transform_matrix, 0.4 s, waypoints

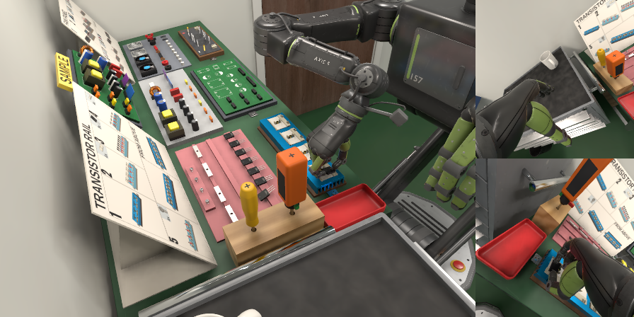R 399 -3 836, 0 0 -100, 100 2 0, 11, tips 17 29 106, 17 65 108, 6 45 64, -10 42 57, -22 42 52. L 457 288 1124, 0 0 -100, -100 0 0, 96, tips 15 12 123, 21 -106 124, 4 -106 125, -13 -107 122, -28 -104 102. Base. Camera 814 425 1431, -30 -67 -68, -87 49 -10
right matrix: -0.019 1.000 -0.001 0.399 1.000 0.019 -0.001 -0.003 -0.001 -0.001 -1.000 0.836; gripper: 0.011; thumb: 0.017 0.029 0.106; index: 0.017 0.065 0.108; middle: 0.006 0.045 0.064; ring: -0.010 0.042 0.057; little: -0.022 0.042 0.052
left matrix: 0.001 -1.000 -0.001 0.457 -1.000 -0.001 -0.002 0.288 0.002 0.001 -1.000 1.124; gripper: 0.096; thumb: 0.015 0.012 0.123; index: 0.021 -0.106 0.124; middle: 0.004 -0.106 0.125; ring: -0.013 -0.107 0.122; little: -0.028 -0.104 0.102
base: 0.000 0.000 0.000

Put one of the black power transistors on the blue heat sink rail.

right matrix: -0.019 1.000 -0.001 0.400 1.000 0.019 -0.002 -0.003 -0.002 -0.001 -1.000 0.829; gripper: 0.000; thumb: 0.017 0.031 0.105; index: 0.019 0.060 0.106; middle: 0.006 0.045 0.065; ring: -0.011 0.042 0.057; little: -0.021 0.042 0.052
left matrix: 0.001 -1.000 -0.002 0.457 -1.000 -0.001 -0.001 0.289 0.001 0.002 -1.000 1.124
